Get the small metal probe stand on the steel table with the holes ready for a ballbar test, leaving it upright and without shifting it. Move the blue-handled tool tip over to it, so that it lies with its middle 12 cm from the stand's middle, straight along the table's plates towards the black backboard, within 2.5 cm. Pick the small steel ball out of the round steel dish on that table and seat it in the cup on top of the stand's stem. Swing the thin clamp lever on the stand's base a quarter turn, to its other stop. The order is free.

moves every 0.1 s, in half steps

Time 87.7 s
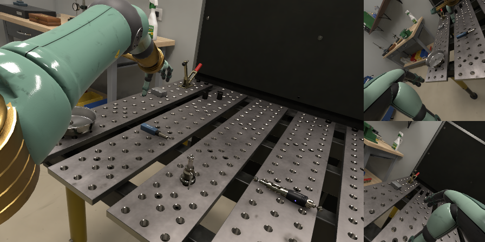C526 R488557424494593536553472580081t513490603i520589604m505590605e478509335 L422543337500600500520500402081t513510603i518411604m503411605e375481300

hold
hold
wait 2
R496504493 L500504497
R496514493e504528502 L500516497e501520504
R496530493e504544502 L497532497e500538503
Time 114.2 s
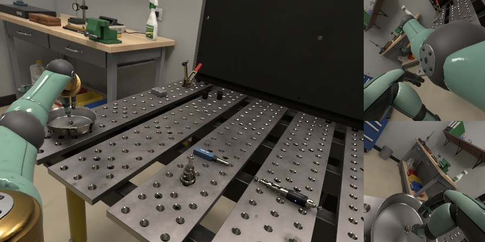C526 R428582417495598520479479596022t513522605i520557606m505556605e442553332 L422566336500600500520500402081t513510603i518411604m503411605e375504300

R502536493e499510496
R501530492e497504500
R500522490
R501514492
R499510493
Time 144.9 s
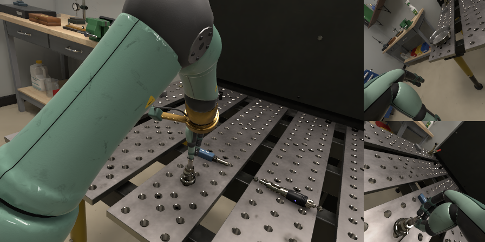C526 R515576370500600501527499596006t513531604i520550605m505549605e496503303 L393566331500600500520500402081t513510603i518411604m503411605e347505289

R497498497
Rt502505499
hold
hold
hold
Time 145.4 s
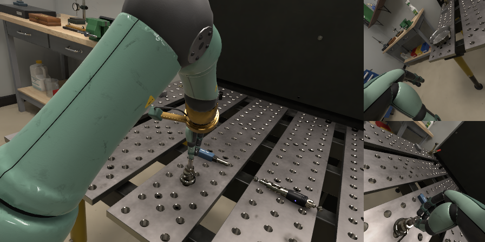C526 R515576370500600500527499596006t513531604i520550605m505549605e496503303 L393566330500600500520500402081t513510603i518411604m503411605e347505289

Rt501503499i500498499m500499499
Rt500501500i500499500m500499500
Rt500498500i500501500m500501500
Rt500497500i500503500m500503500
Rt500496500i500504500m500504500
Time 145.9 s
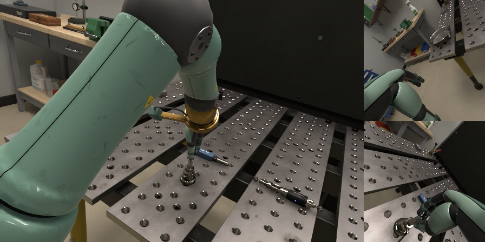C526 R515576370500600500527499596009t513529604i520552605m505551606e496503303 L393566330500600500520500402081t513510603i518411604m503411605e347505289

Rt500496500i500504500m500504500
Ri500501500
Rt500497500m500502500
hold
hold
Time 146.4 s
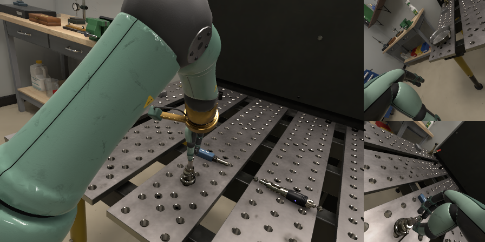C526 R515576370500600500527499596017t513525604i520554605m506555606e496503303 L393566330500600500520500402081t513510603i518411604m503411605e347505289

R497496497t500492500i500507500m500507500
R496492495t500485500i500515500m500514499
R498484494t500487500i500513500m500512500
R499474496
R498462494
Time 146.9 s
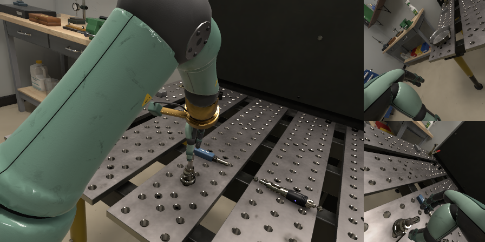C526 R515573370500600500527499596044t513511604i520568605m506568605e496502301 L393566330500600500520500402081t513510603i518411604m503411605e347505289

R495450491498500501500m500501500e481484490
R489440480e452472492
R482436465e424462492
R476440458e416466491
R477450462e427478493
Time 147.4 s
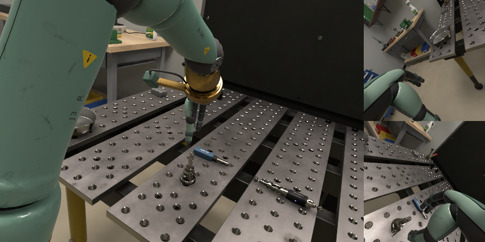C526 R512558364500600500527500596046t513510604i520569605m506569606e481494297 L393566330500600500520500402081t513510603i518411604m503411605e347505289

R482464468e445488496
R489476478500500500500e465494498
R494486487e480498501
Re491500505
hold
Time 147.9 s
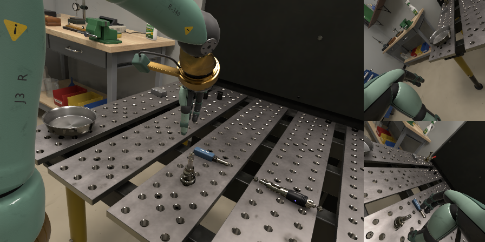C526 R509552359500600500527500596046t513510604i520569605m506569606e472492295 L393566330500600500520500402081t513510603i518411604m503411605e347505289

hold
hold
hold
hold
hold
